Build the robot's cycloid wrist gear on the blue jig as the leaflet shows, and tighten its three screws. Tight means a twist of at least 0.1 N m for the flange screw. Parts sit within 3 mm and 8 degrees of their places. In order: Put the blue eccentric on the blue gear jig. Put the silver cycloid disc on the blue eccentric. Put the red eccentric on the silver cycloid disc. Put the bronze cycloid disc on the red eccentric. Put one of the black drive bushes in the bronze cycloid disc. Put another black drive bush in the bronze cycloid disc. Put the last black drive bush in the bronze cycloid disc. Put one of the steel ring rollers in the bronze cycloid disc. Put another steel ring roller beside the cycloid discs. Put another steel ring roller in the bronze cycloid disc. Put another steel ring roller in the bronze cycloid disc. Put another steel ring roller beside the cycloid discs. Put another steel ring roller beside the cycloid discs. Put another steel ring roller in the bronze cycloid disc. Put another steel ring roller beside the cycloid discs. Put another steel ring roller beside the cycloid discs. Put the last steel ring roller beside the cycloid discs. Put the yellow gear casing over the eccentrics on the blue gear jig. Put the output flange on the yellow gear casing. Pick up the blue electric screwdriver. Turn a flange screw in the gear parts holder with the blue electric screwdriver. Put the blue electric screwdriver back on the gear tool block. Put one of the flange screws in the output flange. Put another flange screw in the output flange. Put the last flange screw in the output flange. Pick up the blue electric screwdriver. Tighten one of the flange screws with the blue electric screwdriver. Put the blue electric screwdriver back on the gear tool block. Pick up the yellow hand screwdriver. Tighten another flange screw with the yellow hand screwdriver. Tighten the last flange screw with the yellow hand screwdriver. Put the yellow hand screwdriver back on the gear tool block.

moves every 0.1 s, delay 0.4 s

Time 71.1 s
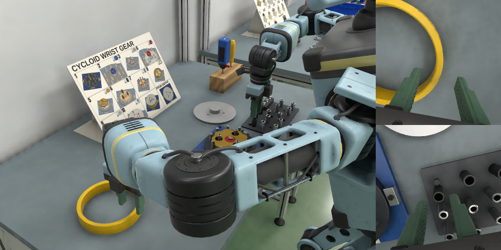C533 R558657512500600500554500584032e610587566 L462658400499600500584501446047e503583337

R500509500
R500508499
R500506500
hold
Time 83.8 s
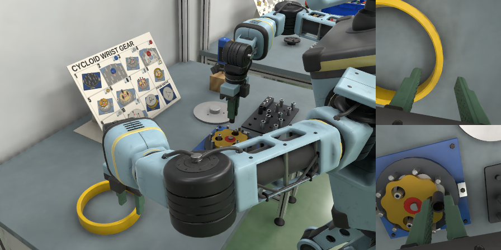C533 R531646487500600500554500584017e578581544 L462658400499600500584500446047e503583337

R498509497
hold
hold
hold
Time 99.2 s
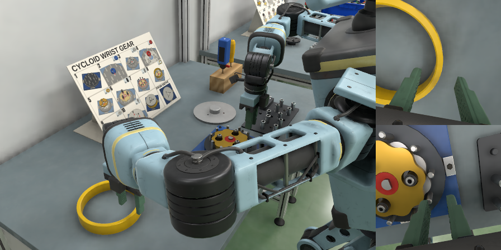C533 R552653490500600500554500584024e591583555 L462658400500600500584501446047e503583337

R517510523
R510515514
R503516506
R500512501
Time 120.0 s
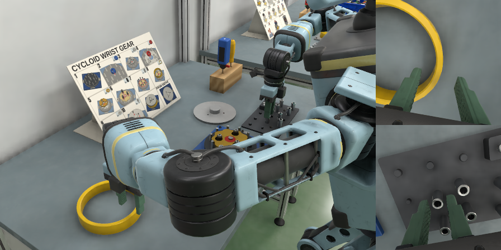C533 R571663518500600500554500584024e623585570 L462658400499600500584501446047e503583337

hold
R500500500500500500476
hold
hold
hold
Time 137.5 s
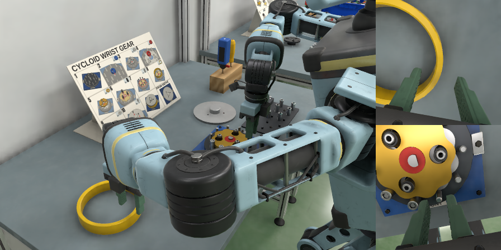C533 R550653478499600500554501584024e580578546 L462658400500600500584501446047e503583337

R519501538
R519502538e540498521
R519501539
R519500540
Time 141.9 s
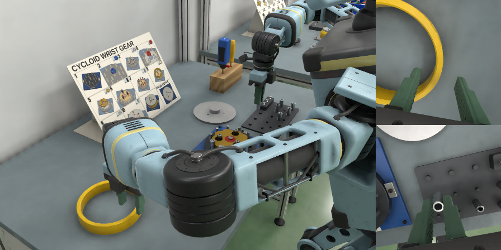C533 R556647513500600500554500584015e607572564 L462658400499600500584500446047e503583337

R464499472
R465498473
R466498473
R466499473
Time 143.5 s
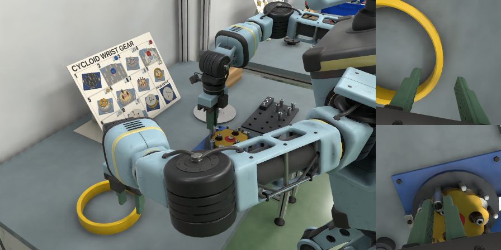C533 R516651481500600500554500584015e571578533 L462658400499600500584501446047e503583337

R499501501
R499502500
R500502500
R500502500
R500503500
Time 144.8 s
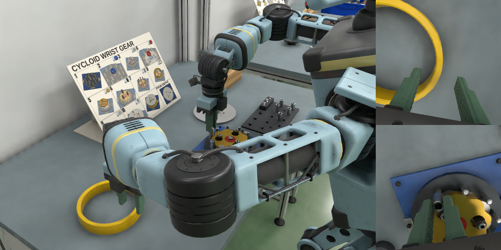C533 R516653481500600500554500584015e570580533 L462658400499600500584501446047e503583337

R500504501
R500505500
R500506500
R500505500
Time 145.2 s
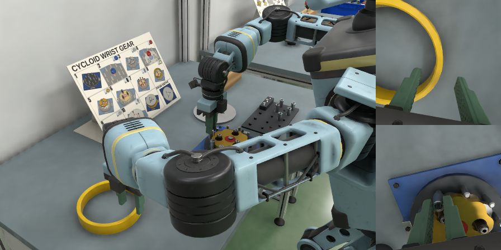C533 R516656481500600500554500584015e570581533 L462658400500600500584500446047e503583337

R500504500
R500504501
R500505501
hold
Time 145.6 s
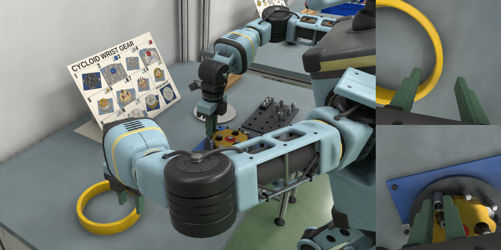C533 R516658481500600500554500584015e570582533 L462658400499600500584501446047e503583337

R500503501
hold
R500500500
hold
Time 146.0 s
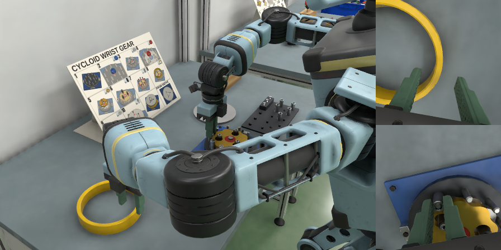C533 R516659481500600500554501584015e570582533 L462658399499600500584501446047e503583337

hold
hold
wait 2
R500500500500500500514
R500500501500500500509
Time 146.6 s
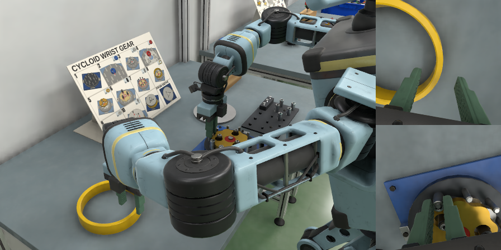C533 R516659481500600500554500584015e570582533 L462658400499600500584501446047e503583337

hold
R500500500
hold
R501496500
R502489501
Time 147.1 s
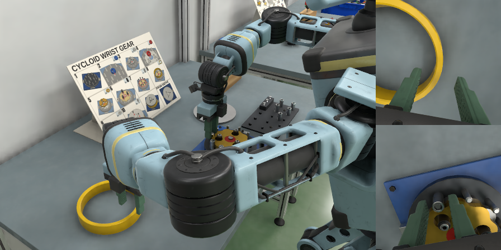C533 R516659482500600500554500584024e570582533 L462658400499600500584501446047e503583337

R508487506
R519490512
R527494518
R532497521
R536500521
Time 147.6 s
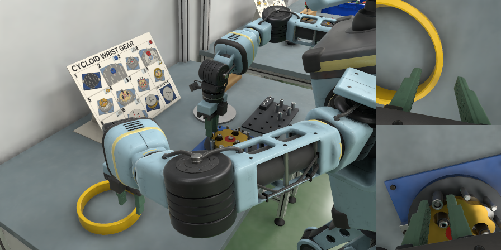C533 R517656482500600500554500584024e571580535 L462658400500600500584501446047e503583337

R537501521
R537500521e528493525
R537500521
R538501521
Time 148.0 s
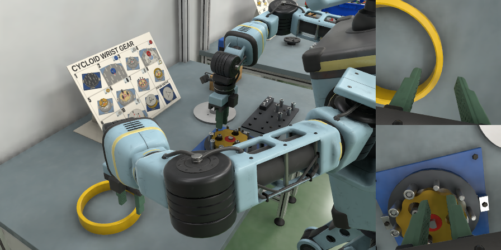C533 R529654490499600500554501584024e581577546 L462658400500600500584501446047e503583337

R537500522
R536501522
R536500522
R537500522e540497516
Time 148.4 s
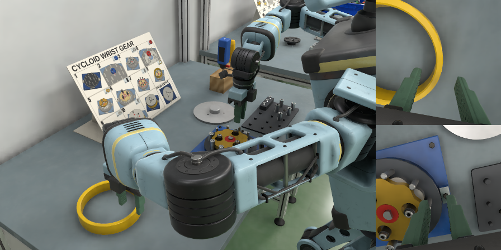C533 R545654499499600500554501584024e594575557 L462658399500600500584500446047e503584336

R537501523
R537500523
R537501523
R533503520
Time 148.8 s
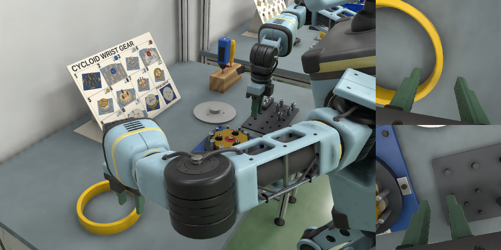C533 R561654509499600500554501584024e611575566 L462658400500600500584500446047e503583337

R527509516
R518514510
R507516504e504505501
R501512501
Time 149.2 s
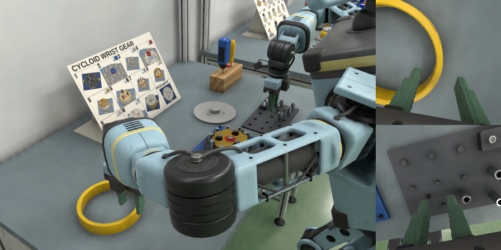C533 R577654519499600499554501584024e632577571 L462658400500600500584500446047e503583337

R499505500
hold
hold
R500501500
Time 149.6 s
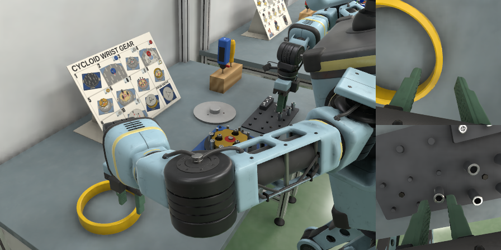C533 R583660522500600499554501584024e637580572 L462658400500600500584500446047e503584336

R500502500
R500504500
R501507500
R501508500
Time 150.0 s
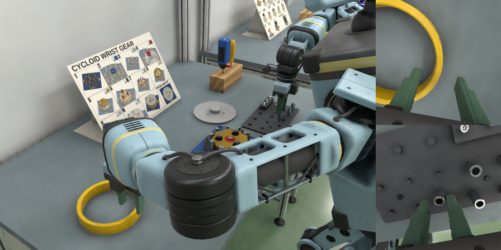C533 R583661522500600500554500584024e637580572 L462658400499600500584501446047e503584337

R501507500
R500505500
R500503500
hold
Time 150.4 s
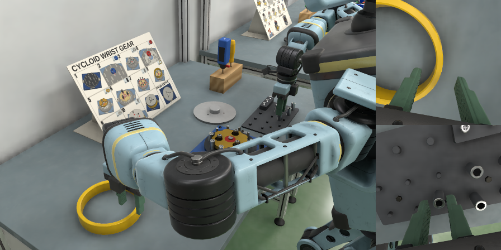C533 R583663522500600500554500584024e636581572 L462658400500600500584500446047e503584337

hold
R500500500500500500476
hold
hold
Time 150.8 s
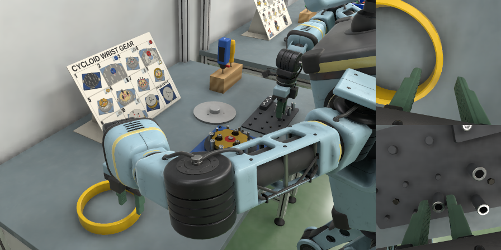C533 R583665523500600500554500584024e636582572 L462658400500600500584500446047e503584337

hold
hold
hold
R500492499
R500484499
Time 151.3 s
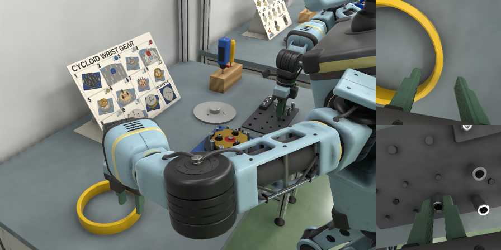C533 R583665523500600500554500584015e636582572 L462658400499600500584501446047e503584337

R500474500
R498469499
R492470490e490482497
R486475480
R480485473
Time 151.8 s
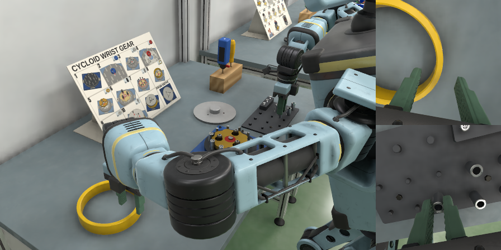C533 R583658522500600500554500584015e638580572 L462658400500600500584500446047e503584337

R478495468
R476498465e447491486
R475499464
R475499465
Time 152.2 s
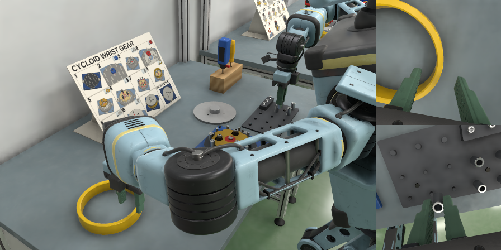C533 R578648515500600500554500584015e628573570 L462658400500600500584500446047e503582337

R474498466
R474499465
R474498465e459497473
R474498465
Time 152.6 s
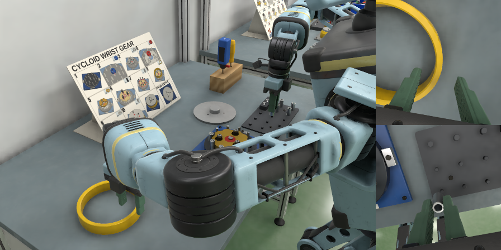C533 R567647500500600500554500584015e606570563 L462658399499600500584501446047e503583337

R473498466
R476502469
R481507473
R489512483
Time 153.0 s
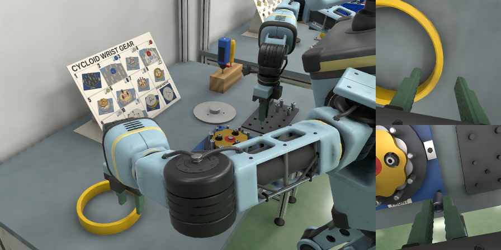C533 R556646484500600500554500584015e588570551 L462658399500600500584500446047e503584337

R497514494
R500509500e498502498
R501503500
hold
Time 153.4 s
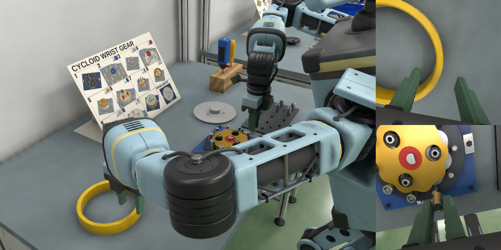C533 R548649473500600500554500584015e577573541 L462658399500600500584500446047e503583337

R500500500
hold
hold
hold
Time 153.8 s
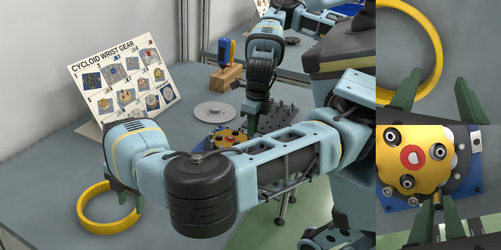C533 R548652473500600500554500584015e576573541 L462658400499600500584501446047e503584337

hold
R501500501
R501501501
R500502501
R500503500
R500503500
R500503500
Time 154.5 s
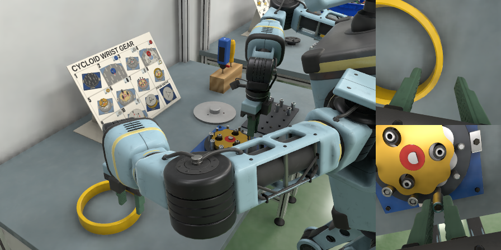C533 R548652473500600500554500584015e577573541 L462658400499600500584501446047e503584337

R500504501
R500504501
R500505500
R500505501
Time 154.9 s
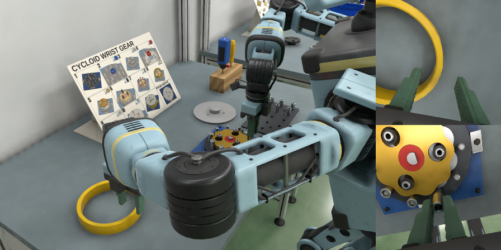C533 R548653473500600500554501584015e576574541 L462658399500600500584501446047e503584337

R500505501
R500505501
R500505501
R500505501
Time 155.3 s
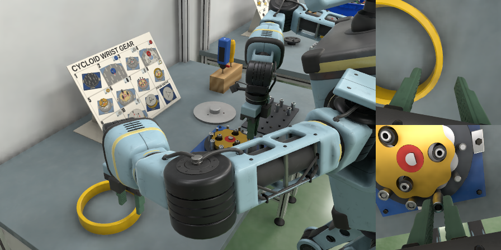C533 R548655473500600500554501584015e576575541 L462658400500600500584500446047e503584337

R500505501
R500504501
R500504501
R500505501
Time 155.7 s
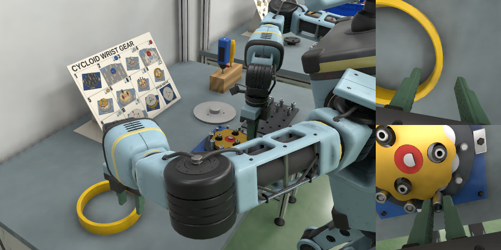C533 R548657473500600499554501584015e576577541 L462658399500600500584501446047e503584337

R500505501
R500503501
hold
hold
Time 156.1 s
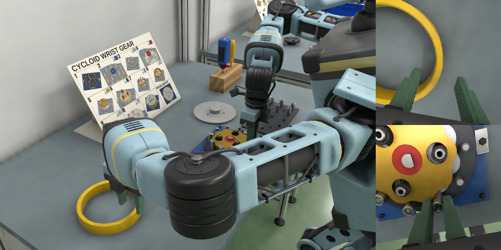C533 R548659473500600499554501584015e576578541 L462658399499600500584501446047e503584337

R500501501500500499515
R500501501500500499509
hold
R500501500501500500500
hold
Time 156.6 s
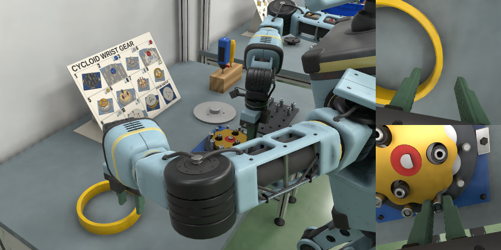C533 R548659473500600499554500584019e576578541 L462658399499600500584501446047e503584337

hold
R500497500
R500490501
R504486508
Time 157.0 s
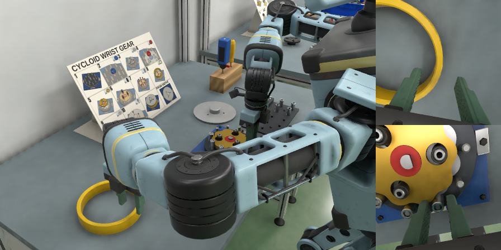C533 R548659473500600500554500584024e575578540 L462658399500600500584500446047e503584337

R510488518
R516493528
R520498536e532494529
R523501540
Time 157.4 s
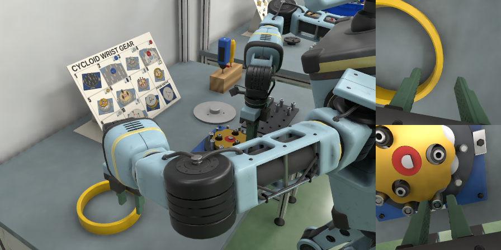C533 R549656475500600500554500584024e577576542 L462658399500600500584501446047e503584337

R523501541
R523501540e543498527
R522499540
R522500540
